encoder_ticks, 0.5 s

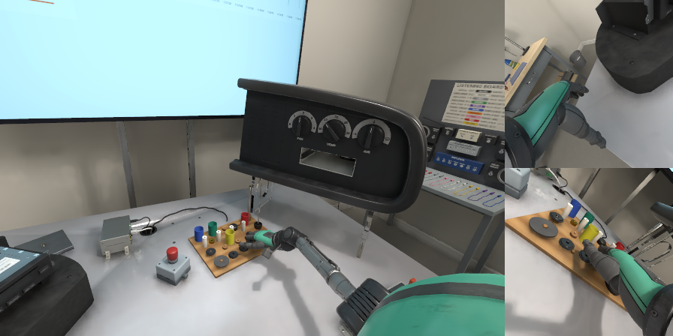R joints 28 40 -1 47 72 -36 -47, 576 -550 761, 24 0 -97, 97 0 24, 0, tips 64 95 80, 23 80 105, 5 86 111, -14 79 106, -32 68 91. L joints 16 46 -23 124 14 -96 68, 450 280 888, -1 0 -100, -82 -57 1, 96, tips 15 12 123, 21 -106 124, 4 -106 125, -13 -107 122, -28 -104 102. Torso joints 286. Base. Head -42 18. Camera 108 -62 1379, 68 -64 -37, -67 -74 6
2371,2501,2041,2579,2871,1637,1515,0,64,95,80,23,80,105,5,86,111,-14,79,106,-32,68,91,2226,2568,1792,3455,2205,955,2819,96,15,12,123,21,-106,124,4,-106,125,-13,-107,122,-28,-104,102,286,0,0,2048,1571,2253

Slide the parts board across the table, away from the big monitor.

2185,2540,2078,2788,2783,1663,1730,0,64,95,80,23,80,105,5,83,112,-14,79,106,-32,68,91,2227,2568,1791,3455,2205,954,2819,96,15,12,123,21,-106,124,4,-106,125,-13,-107,122,-28,-104,102,286,0,0,2048,1570,2253
